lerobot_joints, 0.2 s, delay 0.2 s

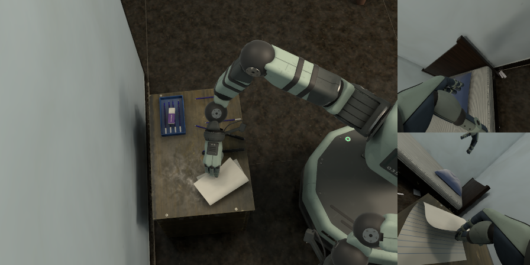R joints 144 55 -49 102 -60 -18 -78, 383 -440 429, 25 22 -94, 82 47 33, 0, tips 11 36 105, 14 45 106, 5 37 58, -8 35 51. L joints 137 -6 59 80 60 -15 -2, 544 -48 634, 0 0 -100, -100 0 0, 81, tips 13 10 103, 18 -89 104, 3 -89 105, -11 -90 102. Torso joints 262. Camera 702 -156 1677, -29 -31 -91, -65 76 -5
{"right_j1.pos": 144.0, "right_j2.pos": 54.7, "right_j3.pos": -49.5, "right_j4.pos": 102.3, "right_j5.pos": -59.8, "right_j6.pos": -17.7, "right_j7.pos": -78.4, "right_grip.pos": 0, "right_thumb_x.pos": 10.6, "right_thumb_y.pos": 36.0, "right_thumb_z.pos": 105.3, "right_index_x.pos": 13.6, "right_index_y.pos": 44.9, "right_index_z.pos": 105.8, "right_middle_x.pos": 5.3, "right_middle_y.pos": 36.8, "right_middle_z.pos": 57.6, "right_ring_x.pos": -8.0, "right_ring_y.pos": 34.7, "right_ring_z.pos": 51.3, "left_j1.pos": 137.3, "left_j2.pos": -6.3, "left_j3.pos": 59.3, "left_j4.pos": 80.4, "left_j5.pos": 60.0, "left_j6.pos": -15.2, "left_j7.pos": -2.0, "left_grip.pos": 100, "left_thumb_x.pos": 12.6, "left_thumb_y.pos": 10.3, "left_thumb_z.pos": 103.3, "left_index_x.pos": 17.8, "left_index_y.pos": -89.0, "left_index_z.pos": 104.3, "left_middle_x.pos": 3.4, "left_middle_y.pos": -89.5, "left_middle_z.pos": 105.3, "left_ring_x.pos": -10.6, "left_ring_y.pos": -90.1, "left_ring_z.pos": 102.1, "t1.pos": 261.6}

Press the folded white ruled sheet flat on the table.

{"right_j1.pos": 142.6, "right_j2.pos": 56.4, "right_j3.pos": -50.2, "right_j4.pos": 103.9, "right_j5.pos": -60.6, "right_j6.pos": -16.8, "right_j7.pos": -81.9, "right_grip.pos": 1, "right_thumb_x.pos": 13.1, "right_thumb_y.pos": 43.5, "right_thumb_z.pos": 102.9, "right_index_x.pos": 14.8, "right_index_y.pos": 37.1, "right_index_z.pos": 103.3, "right_middle_x.pos": 5.2, "right_middle_y.pos": 36.8, "right_middle_z.pos": 57.8, "right_ring_x.pos": -8.0, "right_ring_y.pos": 34.8, "right_ring_z.pos": 51.4, "left_j1.pos": 137.3, "left_j2.pos": -6.4, "left_j3.pos": 59.3, "left_j4.pos": 80.3, "left_j5.pos": 60.0, "left_j6.pos": -15.2, "left_j7.pos": -2.0, "left_grip.pos": 100, "left_thumb_x.pos": 12.6, "left_thumb_y.pos": 10.3, "left_thumb_z.pos": 103.3, "left_index_x.pos": 17.8, "left_index_y.pos": -89.0, "left_index_z.pos": 104.3, "left_middle_x.pos": 3.4, "left_middle_y.pos": -89.5, "left_middle_z.pos": 105.3, "left_ring_x.pos": -10.6, "left_ring_y.pos": -90.1, "left_ring_z.pos": 102.1, "t1.pos": 261.6}
